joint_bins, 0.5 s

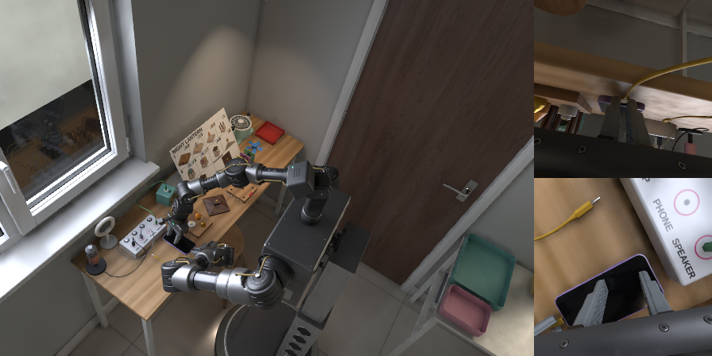R joints 69 -2 -100 47 -55 -4 69, 596 14 26, 10 24 -97, 94 -35 0, 45. L joints 59 7 -122 98 -13 -83 -49, 471 15 18, 76 -7 -64, 10 100 0, 9. Torso joints 790. Base. Camera -42 867 1744, 19 -63 -76, -88 -46 15

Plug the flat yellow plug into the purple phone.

128 128 128 127 128 128 128 105 128 128 129 126 128 130 127 11 128 128 128 128
